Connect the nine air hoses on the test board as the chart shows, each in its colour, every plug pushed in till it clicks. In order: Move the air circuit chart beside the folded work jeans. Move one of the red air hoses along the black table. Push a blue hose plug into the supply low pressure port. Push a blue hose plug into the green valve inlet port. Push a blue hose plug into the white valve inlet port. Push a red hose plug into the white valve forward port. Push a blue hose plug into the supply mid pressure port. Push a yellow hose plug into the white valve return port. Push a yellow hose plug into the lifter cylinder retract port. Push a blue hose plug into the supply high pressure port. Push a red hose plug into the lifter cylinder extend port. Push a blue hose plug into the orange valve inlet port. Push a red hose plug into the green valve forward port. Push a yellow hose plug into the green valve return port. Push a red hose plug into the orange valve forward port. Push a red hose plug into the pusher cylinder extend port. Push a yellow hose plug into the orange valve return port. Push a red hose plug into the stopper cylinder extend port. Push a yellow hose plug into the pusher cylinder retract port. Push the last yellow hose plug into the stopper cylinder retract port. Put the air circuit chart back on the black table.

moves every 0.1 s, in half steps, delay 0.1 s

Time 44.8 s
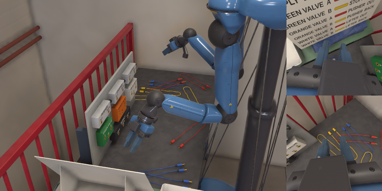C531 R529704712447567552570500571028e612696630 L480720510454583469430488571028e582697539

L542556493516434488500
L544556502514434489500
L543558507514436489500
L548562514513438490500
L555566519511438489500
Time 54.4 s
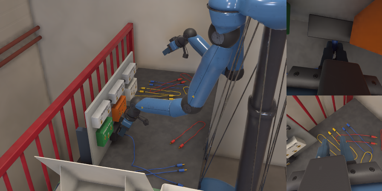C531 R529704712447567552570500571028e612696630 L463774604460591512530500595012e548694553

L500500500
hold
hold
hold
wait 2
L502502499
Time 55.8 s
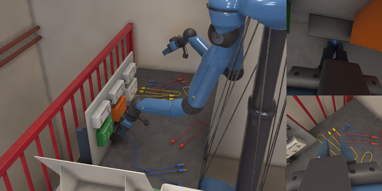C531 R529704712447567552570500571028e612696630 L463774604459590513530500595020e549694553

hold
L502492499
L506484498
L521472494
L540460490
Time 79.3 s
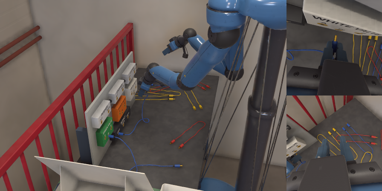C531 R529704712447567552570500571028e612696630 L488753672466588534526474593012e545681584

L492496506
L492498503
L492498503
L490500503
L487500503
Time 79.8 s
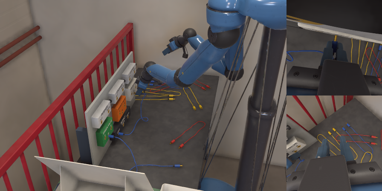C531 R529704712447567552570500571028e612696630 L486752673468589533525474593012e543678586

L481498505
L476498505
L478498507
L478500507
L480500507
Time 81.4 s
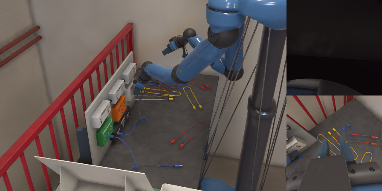C531 R528704712447567552570500571028e612696630 L482752674468589533525474593012e540676589

hold
hold
R501500502 L502498499
R502508509497504500500 L505490496
R503518518493512500500 L511482491
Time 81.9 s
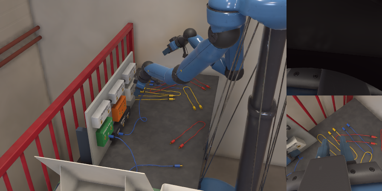C531 R529704712447567552570501571028e612696630 L483751674468589533526474593028e540676589

R508532527487520503500 L528472481
R512546536482528503500 L540462464498498501500
R512564546478540504500 L538460428497486502500
R513576553476548505500 L525464398495474504500
R518580557476552505500 L504470384496468505500
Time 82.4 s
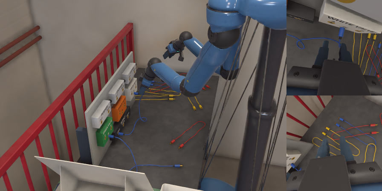C531 R531718722460574553587513548028e607697634 L491742662465589530519476595028e549686577

R525578559476556505500 L485474381498468507500
R532574559478558504500 L465478378499472506500
R537574558480558503500 L449478378498478504500
R540572555482560503500 L441480377498484504500
R542568551485562504500 L440480375499488506500
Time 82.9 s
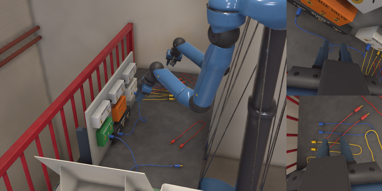C531 R539739738485584551597522494028e598698644 L484735629455587519497477597028e557695556

R545564546488562504500 L445476376500490507500
R549562541490564503500 L449470378500490507500
R554560537494564502500 L455468376499492508500
R554556534496562501500 L463468372497492510500
R553550533497560500500 L466470367497494510500
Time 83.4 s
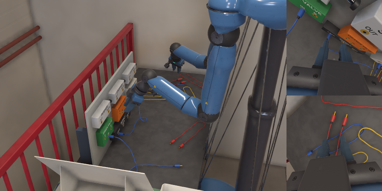C531 R552757751511589544575521438028e590696657 L471728595448584515491476597028e564697542

R547542529502554499500 L471470363497494512500
R535540523502540499500 L480464365495494514500
R522540516502526499500 L489458367494494515500
R510532507502514499500 L496456367491492514500
R501520502 L504454366489492516500
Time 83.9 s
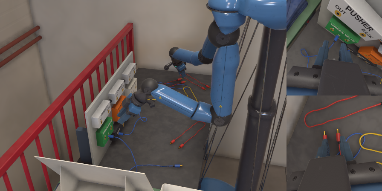C531 R562769757528589537546521414028e584691670 L466718559438578510488478597028e575698536

R500510500 L513450372487492515500
L521446376484492515500
L524450383481490515500
L521458396477490513500
L504480424478492507500
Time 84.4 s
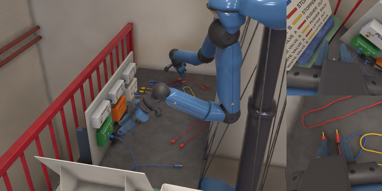C531 R562771757528589537545521413028e583691672 L471704526428569495484490598028e585697539

L490502450484494502500
L488508474490496500500
hold
L499500498
hold
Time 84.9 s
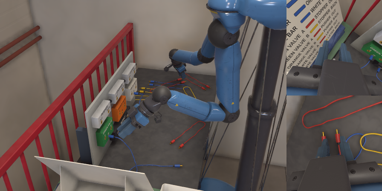C531 R562771757529589537546521414028e583691671 L470704517427567486481500598028e585697541

hold
hold
R503512498500504500493
R504526495500508500500
R503536498500506500500
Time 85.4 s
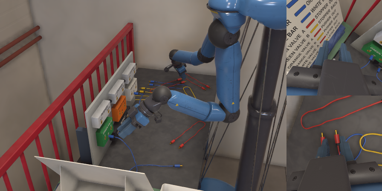C531 R562773757529589536544521413028e583690672 L471704517427567485480500598028e585697541

R501538502500504500500
R499534506
R498528507
R498518504
R498510501498500501479
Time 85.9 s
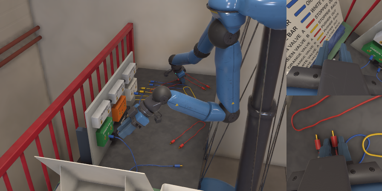C531 R562782758530589535541521411021e578686679 L470704517427567485480500598028e585697541

hold
hold
R500502500
R500500500
R502494499
R502484499
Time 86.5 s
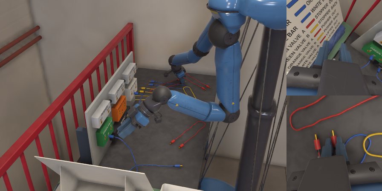C531 R562783758530589535541521411012e577685681 L471704516427567485480500598028e585697541

R504462495502500499500
R499446488502496499500
R468446471496478498500
R432452457492460499500
R409462446490446497500
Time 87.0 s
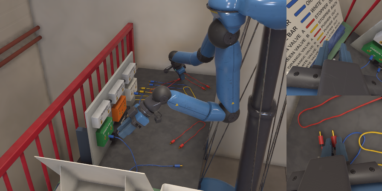C531 R560773755528589536548520414012e582691671 L471704517427567485480500598028e585697541

R399472441492440496500
R401476437492440496500
R406476433492438496500
R411476430493438498500
R416474423493438498500
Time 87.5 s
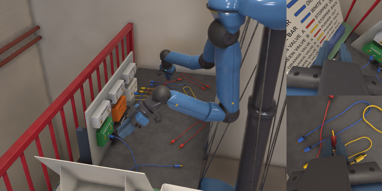C531 R534764738510591540586512450012e583694659 L470704517427567485480500598028e585697541

R420472418495436496500
R423474413496436495500
R429472411498436497500
R435472409499436498500
R440470405499436498500
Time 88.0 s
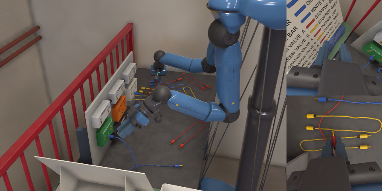C531 R513757715491593537600507507012e586696651 L470704517427567485480500598028e585697541

R445468401500436497500
R449468400503434498500
R456470400503434500500
R463472400503436500500
R468472399504436499500
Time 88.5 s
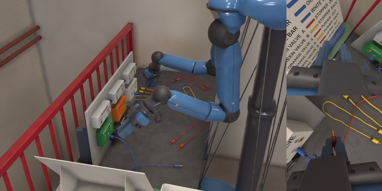C531 R499748689473592527578505563012e590697645 L470704517427567485480500598028e585697541

R474474407506440501500
R480480417504446502500
R477490434504456502500
R474502452504466502500
R470512477501480502500
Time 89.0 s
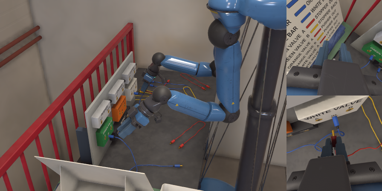C531 R493742665461591514536501593012e594698642 L471704517427567485480500598028e585697541

R466516498
R472514506
R482510506
hold
R500500500
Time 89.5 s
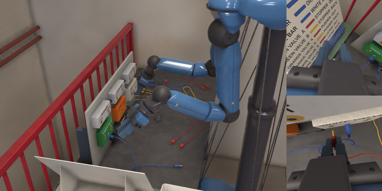C531 R485746663459591511527500596012e588697643 L470704517427567485480500598028e585697541

hold
hold
R497500500
R494502499
R493502500
